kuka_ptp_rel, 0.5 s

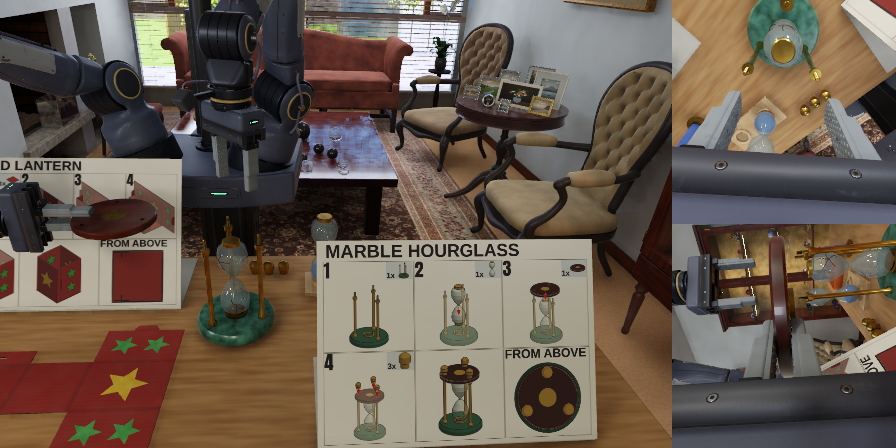R joints 24 57 8 88 54 82 -54, 494 -91 229, -9 100 0, -1 0 -100, 12. L joints -42 25 -36 100 -6 62 -32, 456 162 299, -1 0 -100, -69 -73 0, 72. Torso joints 581. Base. Camera 1221 332 615, -89 0 -46, -2 100 3

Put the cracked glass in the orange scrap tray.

R: PTP_REL {A1 -0.01, A2 -0.13, A3 0.00, A4 0.08, A5 0.02, A6 0.03, A7 0.03}
R: GRIP(0.2)
L: PTP_REL {A1 4.68, A2 9.71, A3 1.98, A4 2.68, A5 4.45, A6 -12.45, A7 -2.34}
L: GRIP(74.6)
